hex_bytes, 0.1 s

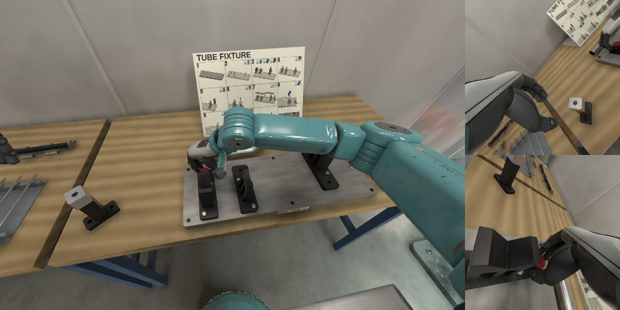R -83 428 317, 2 100 1, -88 1 48, 33, tips 14 23 124, 22 70 125, 4 70 125. L -409 239 175, 0 100 0, 0 0 -100, 47, tips 15 -16 125, 24 -77 126, 6 -78 125. Base. Camera 1337, 0 75 67, 100 0 0

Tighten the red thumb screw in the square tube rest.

7FC7F87FB7ED8075D5AA080080080080080080080080080080080080080080080081F800800800800800800800800800800800800
